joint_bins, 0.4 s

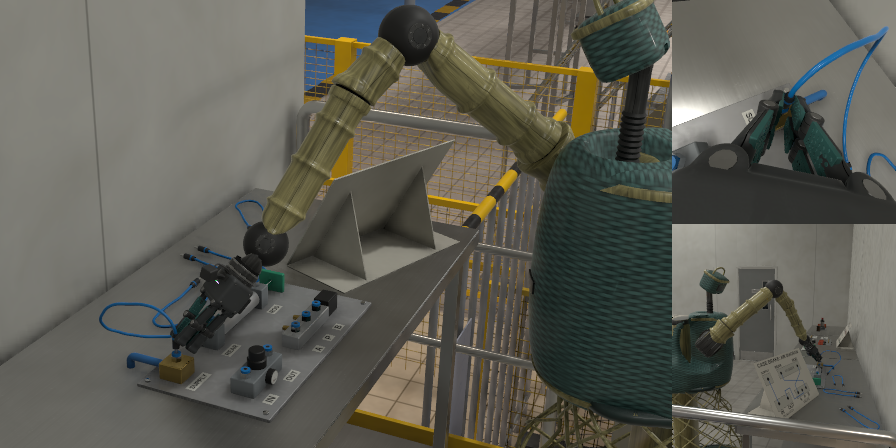R joints 134 -8 24 100 21 10 -33, 855 132 86, 61 35 -72, 49 -87 -1, 13. Torso joints 638. Base. Camera 526 1764 1036, 3 -92 -40, -100 -5 3

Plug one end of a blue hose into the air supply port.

128 128 128 128 128 127 128 1 128 128 128 128
